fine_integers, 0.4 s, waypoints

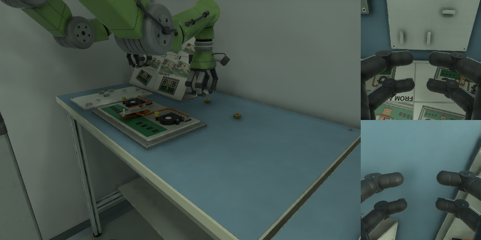R 493 -45 53, 0 0 -100, -97 -26 0, 35, tips 18 -26 130, 18 25 131, -18 25 130, -18 -25 131. L 464 314 106, 0 0 -100, -2 100 0, 15, tips 18 15 130, 18 -16 131, -18 -15 130, -18 15 130. Base. Camera -63 -584 283, 59 71 -39, 76 -65 -1
49348,-4465,5335,-24931,19094,17,3490,1809,-2576,13034,1842,2513,13060,-1842,2533,13041,-1842,-2514,13054,46351,31417,10566,318,-31409,-71,1512,1842,1521,13026,1842,-1591,13064,-1842,-1488,13007,-1842,1527,13043,0,0,0

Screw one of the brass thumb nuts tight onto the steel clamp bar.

49186,-4123,5427,-24888,19225,9,3527,1810,-2620,13031,1842,2522,13051,-1842,2513,13032,-1842,-2577,13045,46202,31780,10553,189,-31430,-150,1622,1842,1414,13021,1842,-1658,13013,-1842,-1542,13003,-1842,1506,13034,0,0,0
